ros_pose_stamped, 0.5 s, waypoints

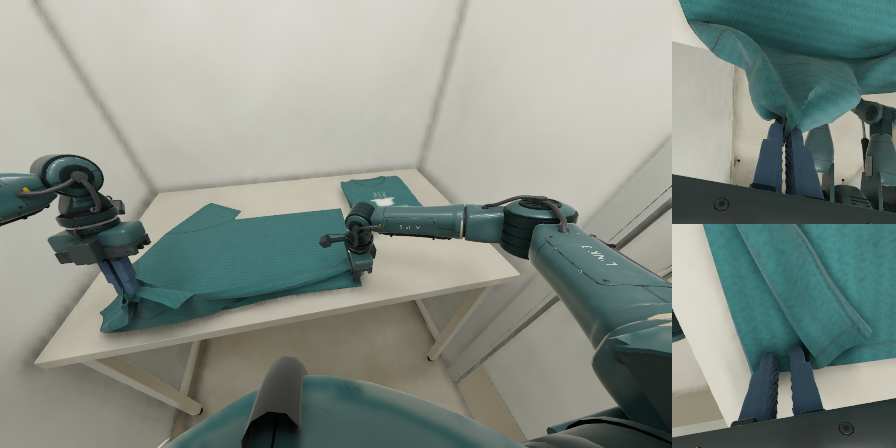R 486 -145 17, 0 1 -100, 100 0 0, 12. L 425 324 185, -30 1 -95, -1 -100 0, 5. Base. Head -11 41. Camera 112 -16 549, 74 -14 -65, -19 -98 0
right_pose: {position: {x: 0.4860, y: -0.1453, z: 0.0173}, orientation: {x: -0.707, y: -0.707, z: -0.003, w: 0.004}}
right_gripper: {position: 0.0123}
left_pose: {position: {x: 0.4245, y: 0.3240, z: 0.1847}, orientation: {x: -0.989, y: 0.004, z: 0.151, w: 0.003}}
left_gripper: {position: 0.0052}
base: {forward: 0.0000, left: 0.0000, turn_left: 0.000}
head: {pan: -0.192, tilt: 0.713}

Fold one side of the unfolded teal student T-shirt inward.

right_pose: {position: {x: 0.4860, y: -0.1454, z: 0.0154}, orientation: {x: -0.707, y: -0.707, z: -0.003, w: 0.005}}
left_pose: {position: {x: 0.4839, y: 0.3293, z: 0.1746}, orientation: {x: -0.981, y: 0.004, z: 0.194, w: 0.002}}
left_gripper: {position: 0.0067}
